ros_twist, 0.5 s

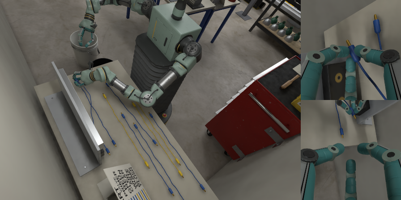R 500 -263 202, 56 54 -63, 80 -56 23, 26, tips 0 -21 147, 18 10 147, -18 10 147. L 624 -103 89, 49 -60 -63, -87 -29 -40, 12, tips 0 15 146, 10 -6 145, -14 -8 146. Base. Camera 789 630 1018, -44 -35 -83, -81 56 20

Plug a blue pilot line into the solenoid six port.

right_twist: {linear: {x: 0.000, y: 0.000, z: 0.000}, angular: {x: 0.00, y: 0.00, z: 0.00}}
right_gripper: {position: 0.026}
right_thumb: {thumb_x: 0.000, thumb_y: 0.000, thumb_z: 0.000}
right_index: {index_x: 0.000, index_y: 0.000, index_z: 0.000}
right_middle: {middle_x: 0.000, middle_y: 0.000, middle_z: 0.000}
left_twist: {linear: {x: 0.000, y: 0.124, z: 0.030}, angular: {x: 0.11, y: -0.10, z: 0.70}}
left_gripper: {position: 0.000}
left_thumb: {thumb_x: 0.000, thumb_y: -0.003, thumb_z: -0.001}
left_index: {index_x: -0.005, index_y: 0.003, index_z: -0.001}
left_middle: {middle_x: 0.005, middle_y: 0.002, middle_z: -0.002}
cmd_vel: {linear: {x: 0.000, y: 0.000}, angular: {z: 0.000}}
